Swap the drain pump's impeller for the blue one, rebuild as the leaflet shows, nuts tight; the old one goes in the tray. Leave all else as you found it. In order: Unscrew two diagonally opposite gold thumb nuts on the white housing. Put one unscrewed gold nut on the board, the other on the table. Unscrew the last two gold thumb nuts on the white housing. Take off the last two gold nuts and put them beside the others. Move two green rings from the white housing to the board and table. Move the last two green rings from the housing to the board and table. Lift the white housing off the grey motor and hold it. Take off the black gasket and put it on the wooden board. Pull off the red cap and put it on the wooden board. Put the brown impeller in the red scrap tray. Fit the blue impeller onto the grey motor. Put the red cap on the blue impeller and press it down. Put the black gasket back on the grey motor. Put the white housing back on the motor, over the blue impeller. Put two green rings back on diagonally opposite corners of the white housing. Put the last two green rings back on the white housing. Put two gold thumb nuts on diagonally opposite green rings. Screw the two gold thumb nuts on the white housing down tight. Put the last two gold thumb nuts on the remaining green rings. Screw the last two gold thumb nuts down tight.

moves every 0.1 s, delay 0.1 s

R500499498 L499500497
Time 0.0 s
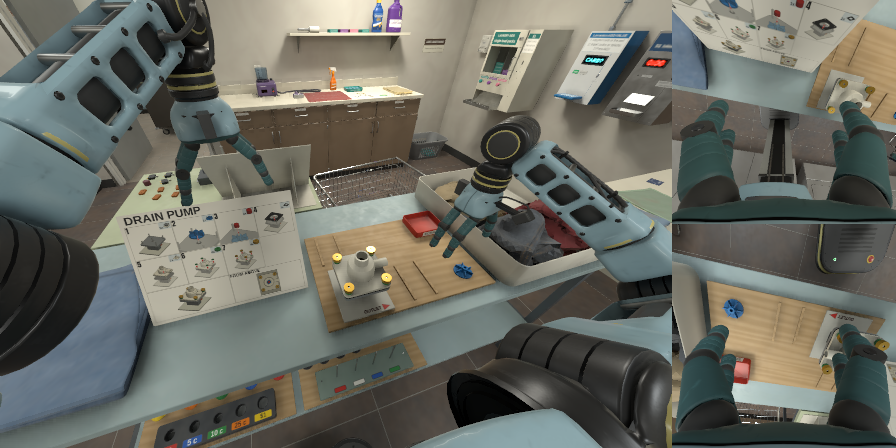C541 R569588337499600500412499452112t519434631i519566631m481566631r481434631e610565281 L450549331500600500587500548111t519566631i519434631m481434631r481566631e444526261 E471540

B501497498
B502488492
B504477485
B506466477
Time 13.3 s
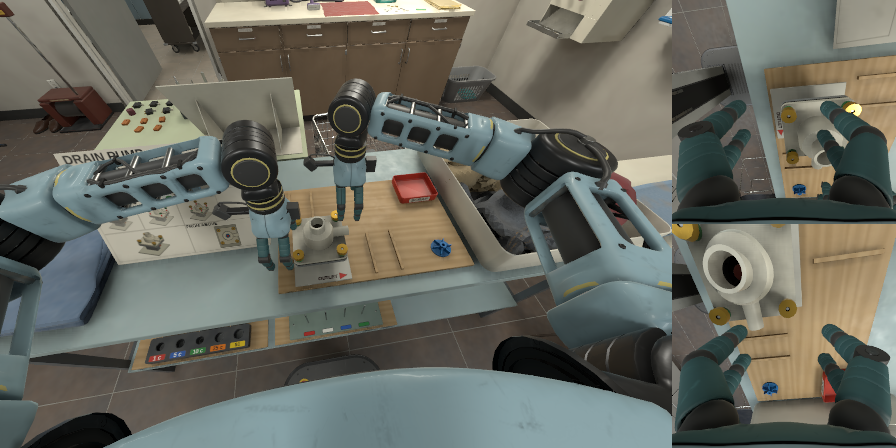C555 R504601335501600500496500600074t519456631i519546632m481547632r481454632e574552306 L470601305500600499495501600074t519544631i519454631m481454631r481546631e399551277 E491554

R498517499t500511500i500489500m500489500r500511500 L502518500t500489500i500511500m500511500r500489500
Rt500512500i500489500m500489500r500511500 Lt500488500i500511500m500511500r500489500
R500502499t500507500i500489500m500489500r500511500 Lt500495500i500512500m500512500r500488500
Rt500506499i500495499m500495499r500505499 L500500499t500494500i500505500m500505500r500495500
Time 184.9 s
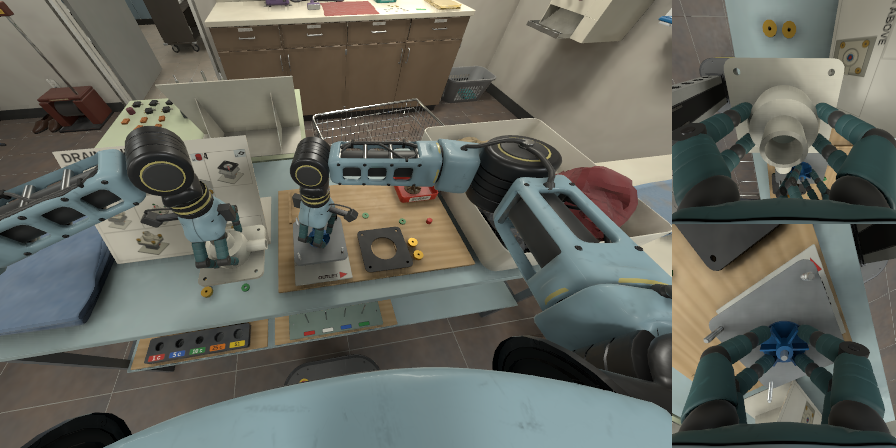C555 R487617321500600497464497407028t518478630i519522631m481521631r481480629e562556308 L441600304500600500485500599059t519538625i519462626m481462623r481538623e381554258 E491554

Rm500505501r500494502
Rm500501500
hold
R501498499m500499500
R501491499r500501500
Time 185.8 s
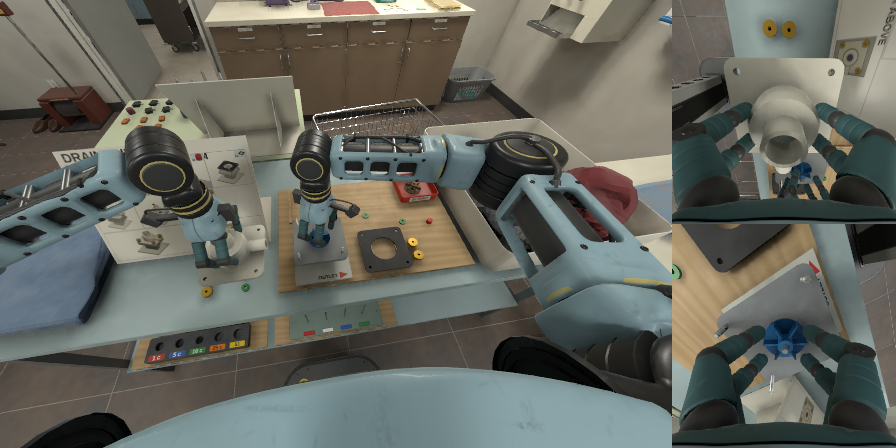C555 R489612322500600497465497406038t518473631i519527631m481527631r481473631e564554308 L441600303500600500485500599059t519538625i519462626m481462623r481538623e381554257 E491554

R566487519501487500500e553492486
R575494522501487500500e558494480
R577498524500487500500e554494477
R577502524500487499500
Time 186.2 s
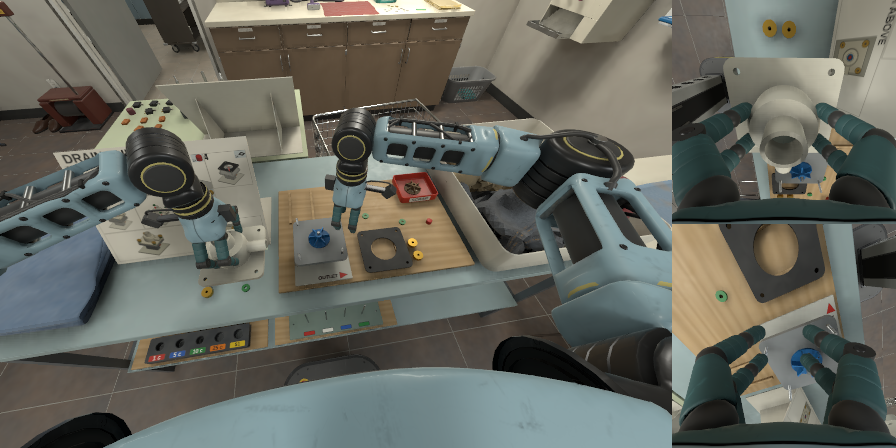C555 R508607328499600498478498402038t518473631i519527631m481527631r481473631e581551304 L441601303500600500485500599059t519538625i519462625m481462623r481538623e380555257 E491554

R576505524500487499500
R575510524501487499500
R574515524501487499500
R573522522501487499500
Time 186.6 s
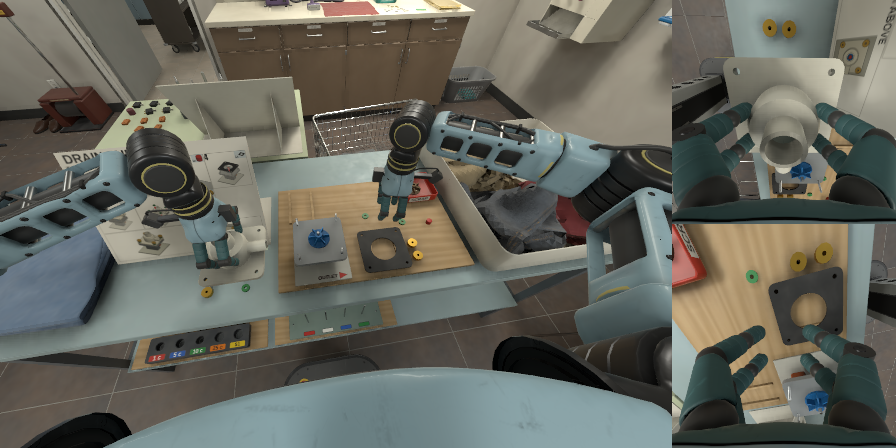C555 R534608337499600498494498400038t518473631i519527631m481527631r481473631e598551294 L441601303500600500485500599059t519538625i519462625m481462623r481538623e380555257 E491554

R569528520501487499500
R558536516501489499500
R545540513501491499500e508508490
R528537508501493499500e501507498
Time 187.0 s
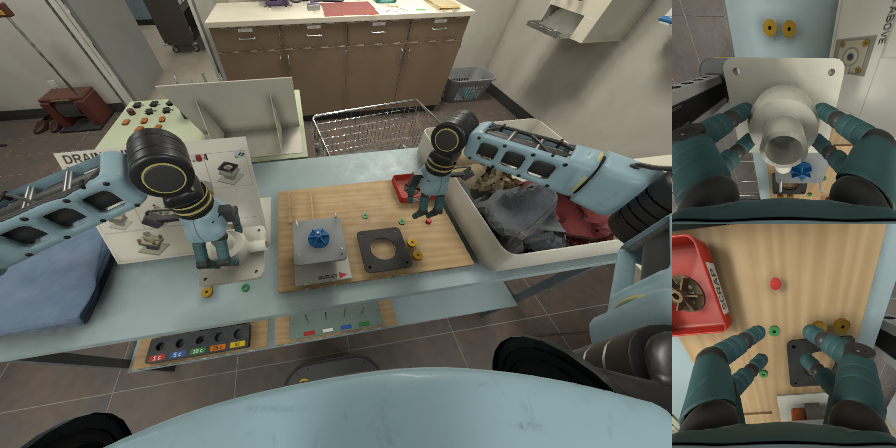C555 R557618345499600499509499400038t518473631i519527631m481527631r481473631e606554286 L441601304500600500485500599059t519538625i519462625m481462623r481538623e380555257 E491554

R515531504
R505519501501498500500
hold
hold
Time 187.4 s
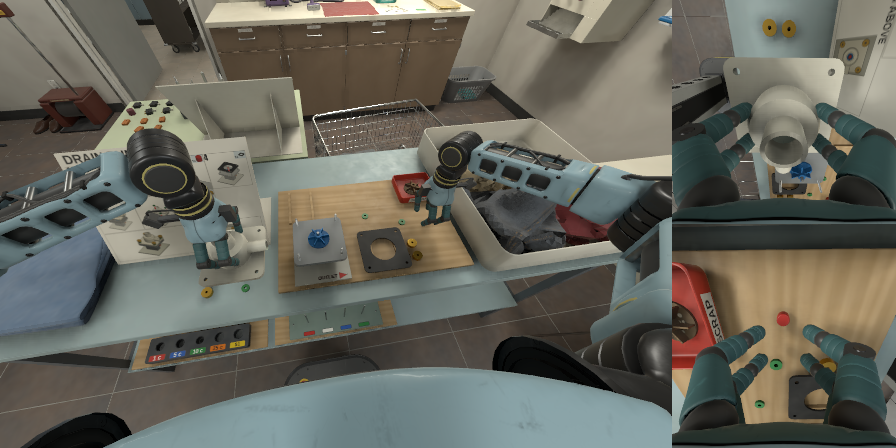C555 R565629347500600499515499401038t518473631i519527631m481527631r481473631e606556285 L441601304500600500485500599059t519538625i519462625m481462623r481538623e380555257 E491554

hold
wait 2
R499499499
R498499499
hold
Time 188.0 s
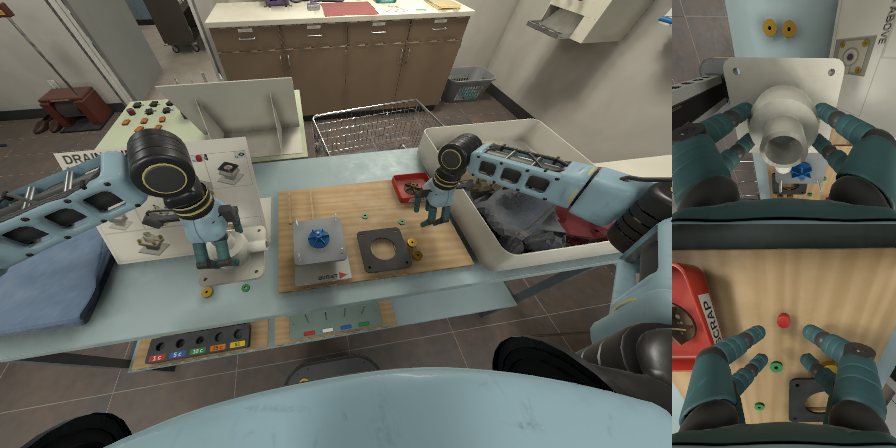C555 R565630347500600499515499401038t518473631i519527631m481527631r481473631e606556285 L441601304500600500485500599059t519538625i519462625m481462623r481538623e380555257 E491554

hold
hold
R501506499t501505500i500496500m500495500r500505500
R503512500
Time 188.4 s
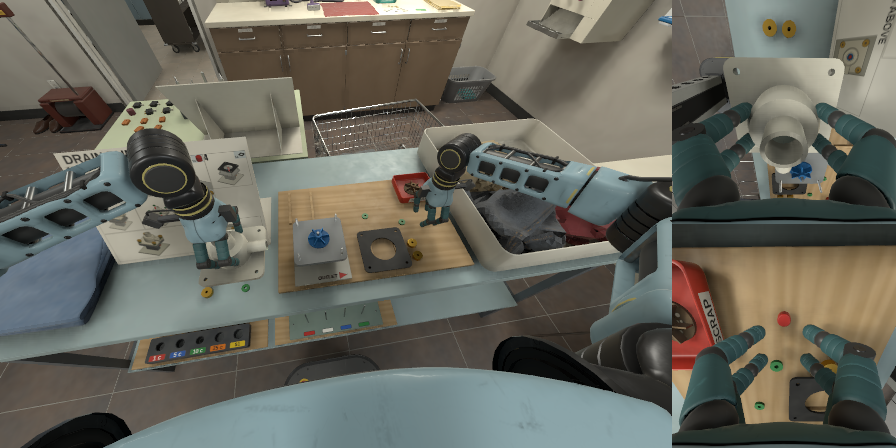C555 R564630347500600499515499401038t518473631i519527631m481527631r481473631e606556285 L441601304500600500485500599059t519538625i519462625m481462623r481538623e380555257 E491554

R503516499i500496500m500495500r500505500
R502515499t500501500i500500501m500499500r500502500
R501511499t500508498i500488497m500488497r500513496
R500508499t500501500i500497500m500499500r500501500
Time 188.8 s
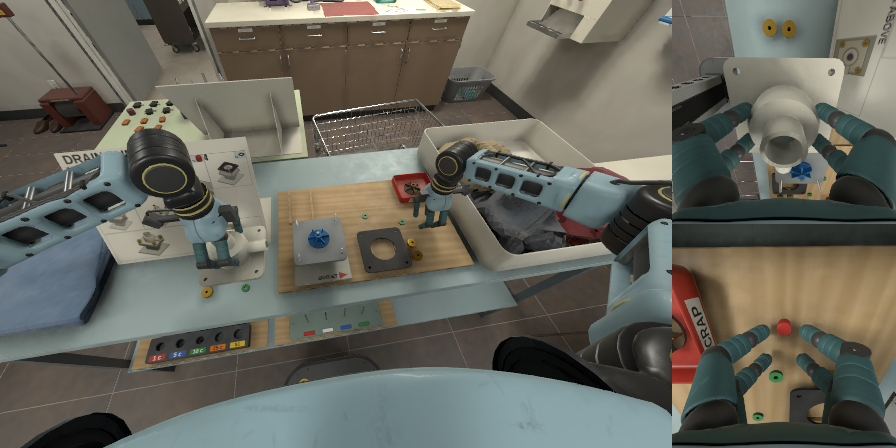C555 R565635348500600499515499401030t519478631i519524631m481522631r481478631e606558286 L441601304500600500485500599059t519538625i519462625m481462623r481538623e380555257 E491554

Rt500507498i500488496m500488496r500512496
Rt500497501i500503501m500504501r500495501
hold
Rr500493502
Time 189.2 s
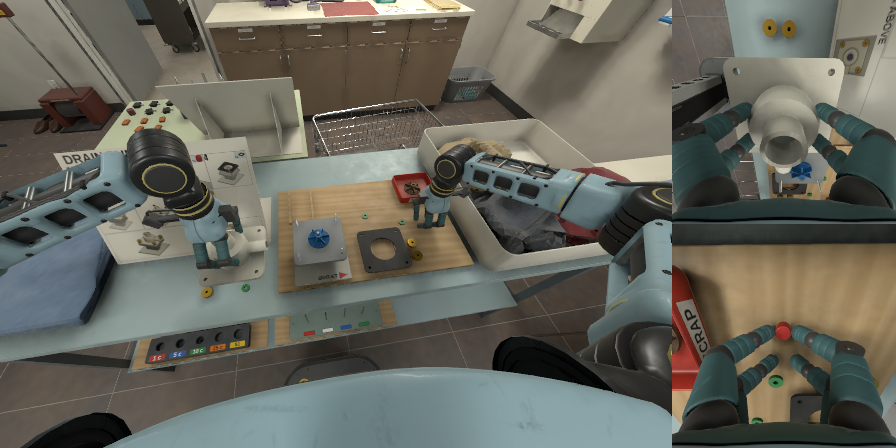C555 R565636348500600499515499401019t519482630i519517629m481516629r481484629e605559286 L441601304500600500485500599059t519538625i519462625m481462623r481538623e380555257 E491554

hold
Rt500504501i500497501m500497501r500503501
Rt500504500r500504500
R499499499t500505500i500496500m500496500r500505500
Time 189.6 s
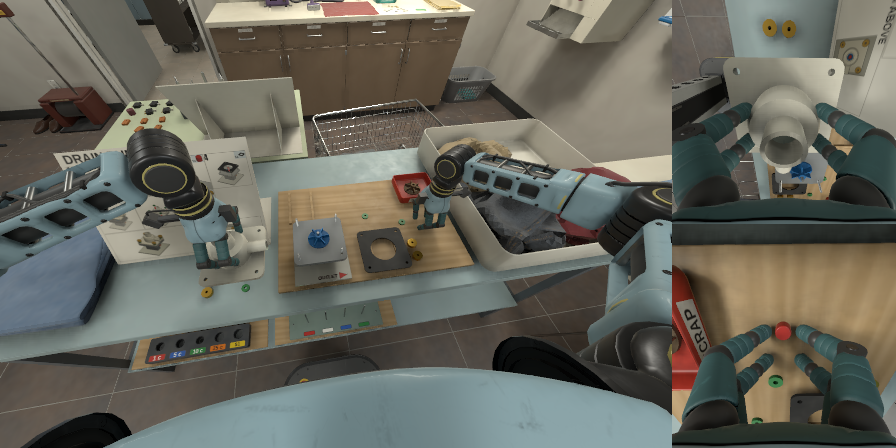C555 R565636348500600499515499401022t519481631i519519631m481519631r481481631e605559286 L441601304500600500485500599059t519538625i519462625m481462623r481538623e380555257 E491554

Rt500506500i500495500m500495500r500505500
Ri500495500m500495500r500505500
Ri500495500m500495500r500505500 Li501529491m501529493r501471492
Rt500500499i500500499m500495500r500505500 Li501529491m501529493r501471492
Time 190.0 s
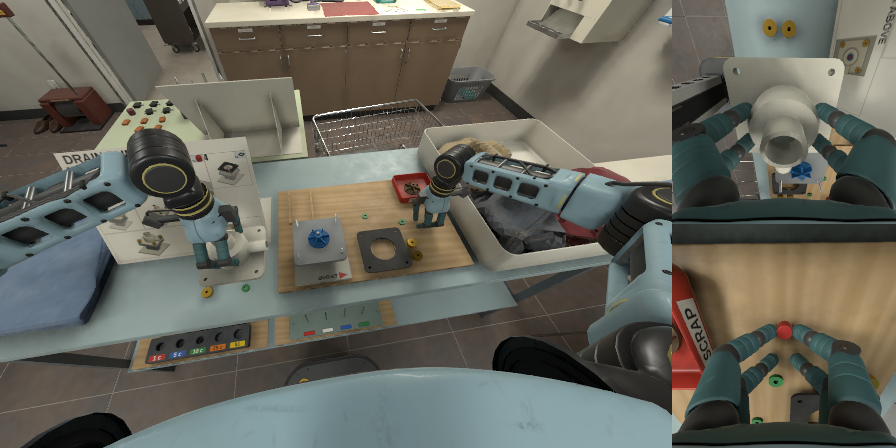C555 R565636348500600499515499401014t519486632i519516632m481514631r481486631e605559286 L441601304500600500485500599059t519538625i519462625m481462623r481538623e380555257 E491554

Ri500500499m500495500r500505500 Lt499482495i501529490m501529492r501471491
Rm500495500r500505500 Li501529491m501529492r501471491
Rm500495500r500505500 Li501529491m501529492r501471491
Ri500498499m500499499r500501499 Lt500482496i501529491m501529492r501471491
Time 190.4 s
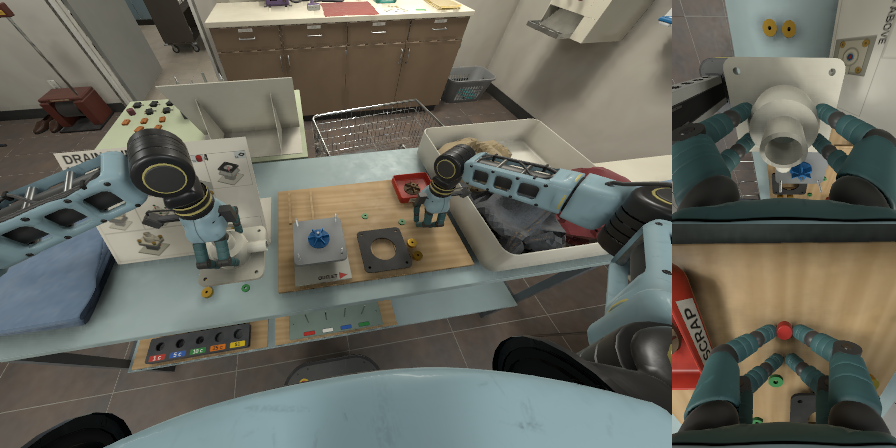C555 R565636348500600499515499401015t519485631i519517631m481508631r481492631e605559286 L441601304500600500485500599059t518538624i519462625m481462624r481538624e380555257 E491554

Rt500504499i500493498m500495498r500505498
Rt500506498i500491497m500493496r500507496
hold
hold
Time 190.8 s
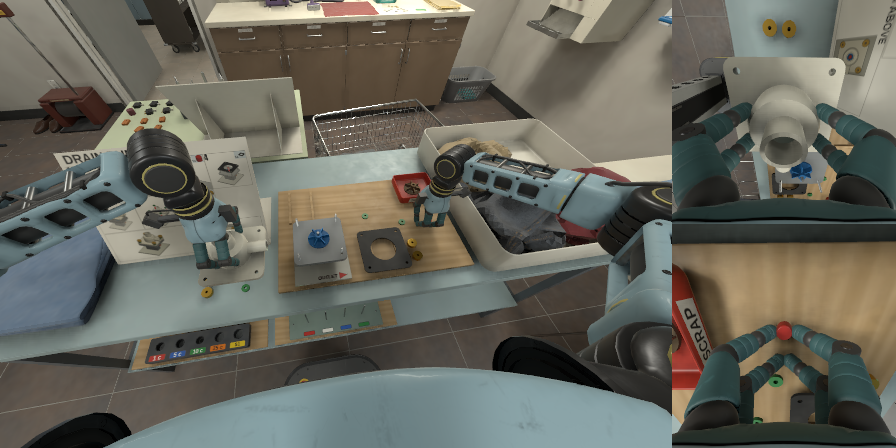C555 R565636348500600499515499401013t519486631i519515631m481506630r481494630e605559286 L441601304500600500485500599059t519538624i519462625m481462624r481538624e380555257 E491554

R500498499
R500496499
R500494499 Li501529491m501529492r501471491
R500492499 Li501529491m501529492r501471491
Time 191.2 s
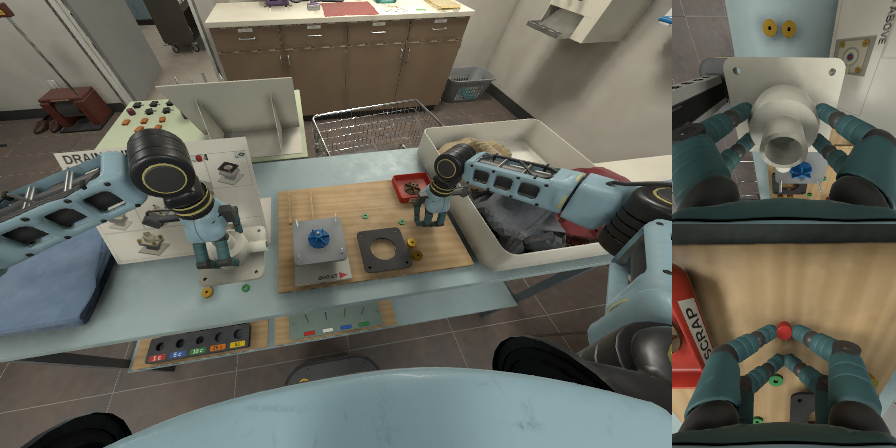C555 R565636348500600499515499401013t519486631i519515631m481506630r481494630e605558286 L441601304500600500485500599059t519538624i519462625m481462624r481538624e380555257 E491554

R500490499 Li501529491m501529492r501471491
R500489500 Li501529491m501529492r501471491
Li501529491m501529492r501471491
Li501529491m501529492r501471491
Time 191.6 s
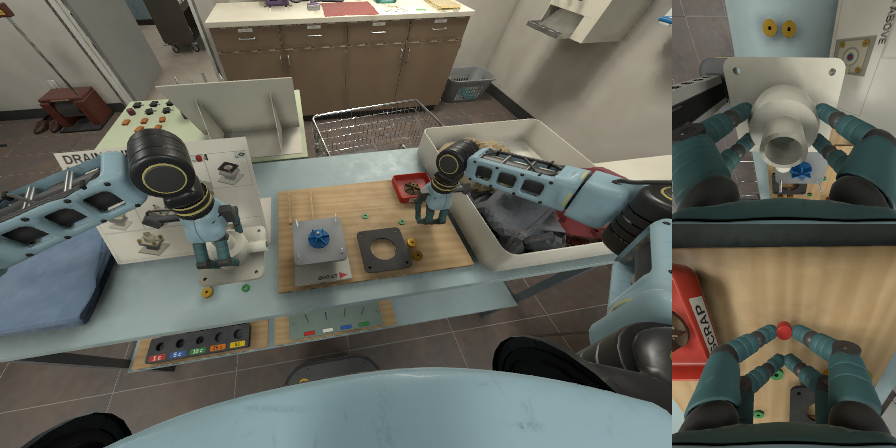C555 R565633348500600499515499401013t519486631i519515631m481506630r481494630e606558286 L441601304500600500485500599059t519538624i519462625m481462624r481538624e380555257 E491554

R500498499 Li501529491m501529492r501471491
Li501529491m501529492r501471491
Li501529491m501529492r501471491
R499498499 Li501529491m501529492r501471491
R499492499 Li501529491m501529492r501471491
R496484498 Li501529491m501529492r501471491
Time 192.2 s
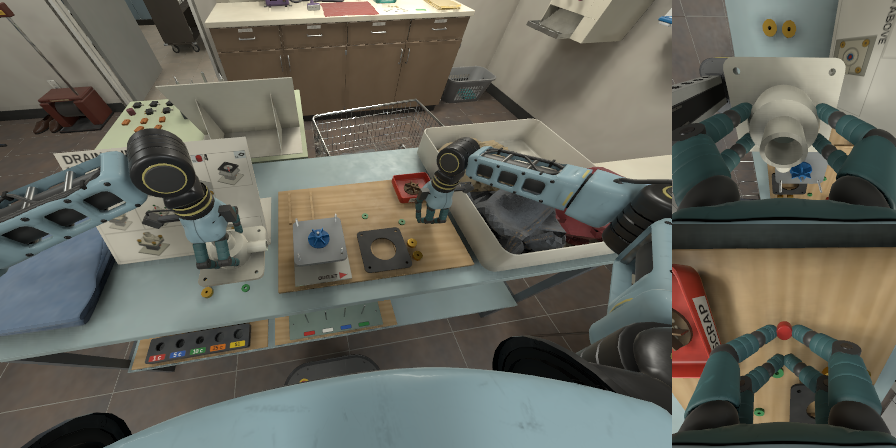C555 R565632348500600499515499401013t519486631i519515631m481506630r481494630e606557286 L441601304500600500485500599059t519538624i519462625m481462624r481538624e380555257 E491554

R490474496 Li501529491m501529492r501471491
R481468493 Li501529491m501529492r501471491
R469466490 Li501529491m501529492r501471491
R457467488e489490513 Li501529491m501529492r501471491
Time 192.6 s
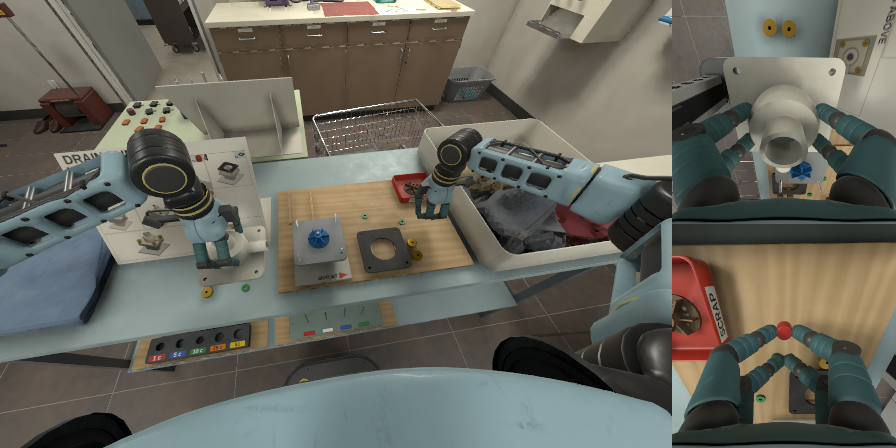C555 R562625347500600500515500401013t519486631i519515631m481506630r481494630e606555285 L441601304500600500485500599059t519538624i519462625m481462624r481538624e380555257 E491554

R449470484 Li501529491m501529492r501471491
R444473482 Li501529491m501529492r501471491
R444477480 Li501529491m501529492r501471491
R444481480500500500500 Li501529491m501529492r501471491
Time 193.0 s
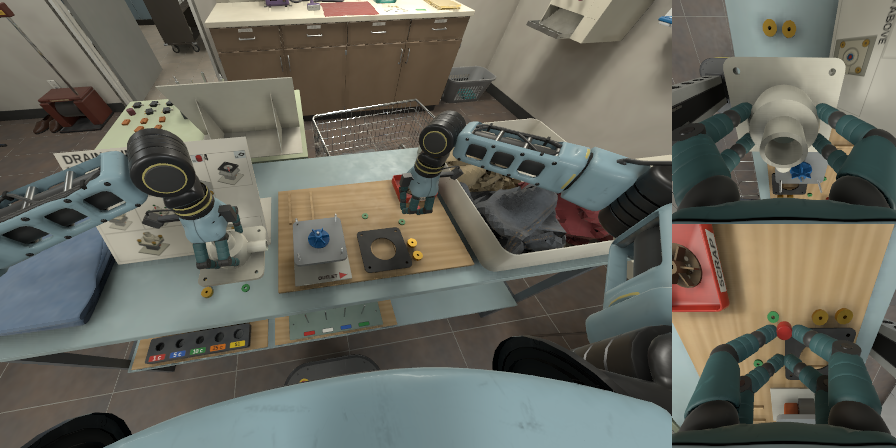C555 R546614342500600500515500401013t519486631i519515631m481506630r481494630e602552290 L441601304500600500485500599059t519538624i519462625m481462624r481538624e380555257 E491554

R444484480 Li501529491m501529492r501471491
R443484481e467496523 Li501529491m501529492r501471491
R443485482e463494523 Li501529491m501529492r501471491
R442487482e460494522 Li501529491m501529492r501471491
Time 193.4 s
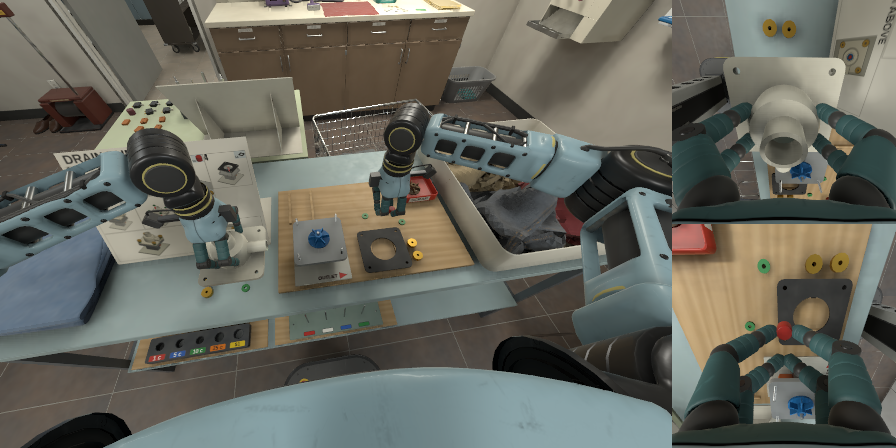C555 R527608336500600500515500401013t519486631i519515631m481506630r481494630e593552298 L441601304500600500485500599059t519538624i519462625m481462624r481538624e380555257 E491554

R442489481e458495520 Li501529491m501529492r501471491
R441490480 Li501529491m501529491r501471491
R441493479 Li501529491m501529491r501471491
R442496479 Li501529491m501529491r501471491
